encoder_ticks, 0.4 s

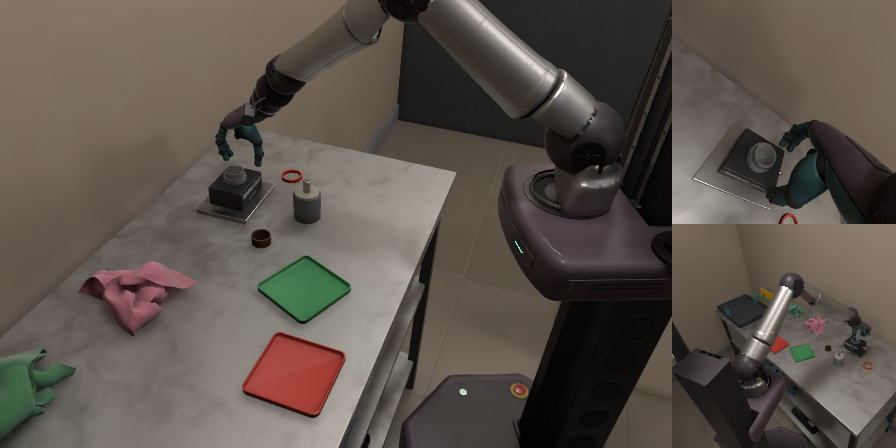R joints 14 54 -25 80 57 19 -47, 632 -312 105, -2 -3 -100, 89 -45 -1, 59, tips 15 10 125, 24 83 125, 7 84 125, -10 42 63, -21 39 59. Torso joints 729. Base. Camera 482 784 766, -4 -79 -61, -100 4 2
2209,2664,1764,2953,2699,2263,1514,59,15,10,125,24,83,125,7,84,125,-10,42,63,-21,39,59,729,0,0,2048

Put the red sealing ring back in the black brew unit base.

2435,2619,1935,3036,2791,2213,1240,59,15,10,124,24,83,125,7,84,125,-10,42,65,-21,39,60,729,0,0,2048
